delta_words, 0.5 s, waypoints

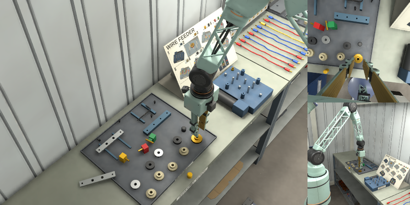R 161 1231 912, 2 100 1, 69 -2 73, 36. Base. Camera 2099, -2 76 65, 100 3 0

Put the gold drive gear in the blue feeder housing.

R left 3 down 46 near 1 tipleft 1 B500500500
